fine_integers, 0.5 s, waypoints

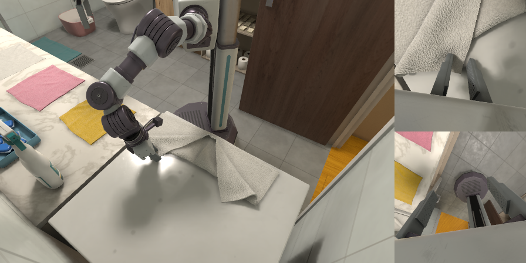R 517 47 1078, 0 0 -100, 0 -100 0, 104. L 297 645 855, -33 -8 -94, -23 97 0, 28. Camera 245 1117 1540, -12 -62 -77, -98 18 0
51698,4690,107770,31395,2,-18,10399,29703,64484,85505,3251,-27754,567,2806

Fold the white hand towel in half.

51723,4734,107724,31381,11,-37,10400,29745,63642,84678,3223,-27778,545,603
